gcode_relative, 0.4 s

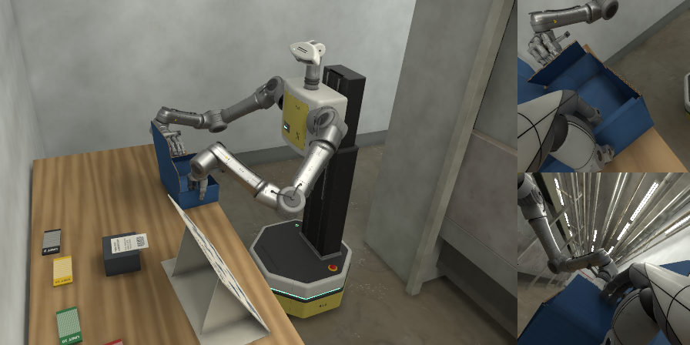R 626 -105 103, -6 77 -64, -5 63 77, 71, tips 12 8 134, 26 95 136, 7 95 135, -11 94 131. L 609 140 42, 0 6 -100, 0 100 6, 4, tips 18 -43 132, 25 -63 134, 6 -63 133, -11 -62 130. Base. Camera 1030 1543 1009, -38 -78 -50, -91 41 5

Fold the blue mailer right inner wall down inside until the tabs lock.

T1 G91 G1 X-0.8 Y9.5 Z-13.0 A-4.2 B-0.4 C-0.1 S69.6
T1 M100 (index) -1.1 -0.9 -0.2
T2 G91 G1 X0.0 Y0.0 Z0.0 A0.0 B0.0 C0.0 S0.0
